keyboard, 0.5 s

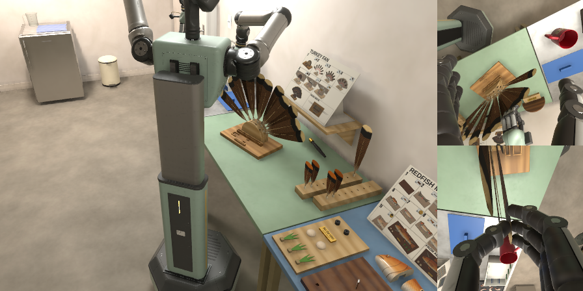R 113 745 1940, -12 99 -3, -78 -12 -62, 0, tips 0 -7 145, 23 6 146, 0 7 147, -23 7 146. L -163 557 1944, 0 100 -1, 15 0 99, 126, tips 0 76 145, 23 -74 147, 0 -74 147, -23 -74 147. Base. Camera 1120, 1 54 84, 100 -1 0

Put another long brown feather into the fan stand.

R> d3 f7 s4
